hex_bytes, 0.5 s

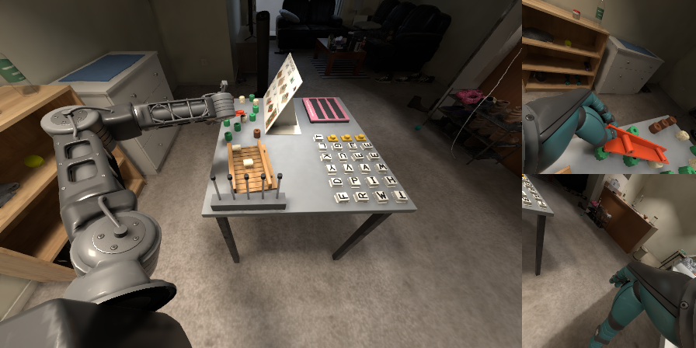R 409 393 -280, 0 100 0, 89 0 45, 96, tips 15 -12 123, 21 106 124, 4 106 125, -13 107 122. L -180 410 700, 23 61 76, 97 -22 -12, 0, tips 16 -39 124, 24 -52 126, 7 -53 125, -10 -43 56. Base. Head 63 49. Camera 555, 0 75 66, 100 0 0

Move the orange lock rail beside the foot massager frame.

8008008008008008000008008008008008008008008008008008008006F38B274C7D081B798FFF800800800800800800800800800800800800800800800800800
